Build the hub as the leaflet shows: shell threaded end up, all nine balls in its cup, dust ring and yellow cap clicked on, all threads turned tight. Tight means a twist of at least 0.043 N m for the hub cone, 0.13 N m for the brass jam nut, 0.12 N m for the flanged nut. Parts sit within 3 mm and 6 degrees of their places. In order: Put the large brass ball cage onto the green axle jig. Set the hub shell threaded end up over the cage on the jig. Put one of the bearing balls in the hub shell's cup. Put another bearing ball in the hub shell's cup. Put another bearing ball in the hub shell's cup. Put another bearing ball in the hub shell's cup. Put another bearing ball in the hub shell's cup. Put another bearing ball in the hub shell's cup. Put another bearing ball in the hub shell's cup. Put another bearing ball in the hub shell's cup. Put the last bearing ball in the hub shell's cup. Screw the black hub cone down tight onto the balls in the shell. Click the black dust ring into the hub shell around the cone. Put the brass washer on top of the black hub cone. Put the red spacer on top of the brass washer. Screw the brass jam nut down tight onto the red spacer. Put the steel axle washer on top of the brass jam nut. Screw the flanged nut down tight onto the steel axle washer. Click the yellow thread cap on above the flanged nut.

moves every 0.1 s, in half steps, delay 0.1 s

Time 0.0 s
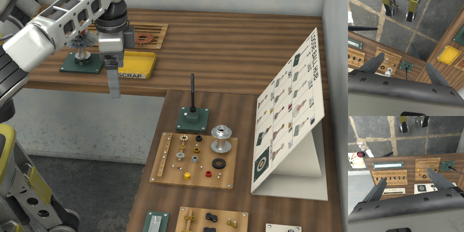C536 R461669516500600500498500600110e418628459 L446682587500600500498500600110e424639654

hold
B501500505
B504500518
B507500535
R503500504 B510500550
L501500503 B512501560
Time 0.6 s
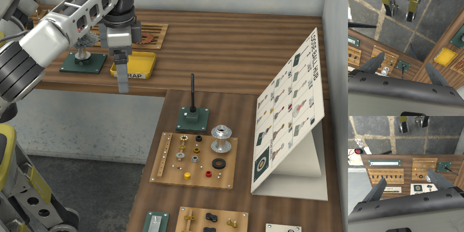C536 R467669525500600500489500599110e430628465 L446682594500600500489500599110e417639659

B514501565
L499500502 B514501565
B512501559
B510501548
R498500499 B507500534
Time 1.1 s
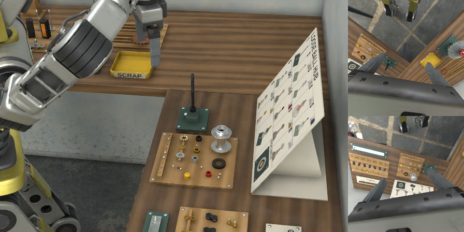C536 R477669548500600500468500595110e452628479 L442683611500600500468500595110e402639668

B503500517
hold
R497500496 L499500497
R499500497 L501500498
hold
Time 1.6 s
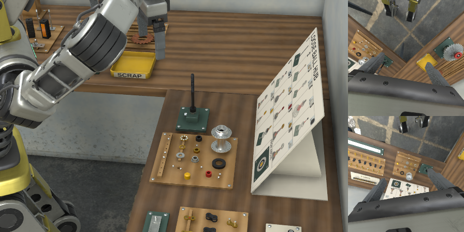C536 R478670552500600500464500593110e458628484 L441682614500600500464500593110e397639670

hold
hold
hold
R505504503
R515510506500504500500
R529520509503508499500e521518507
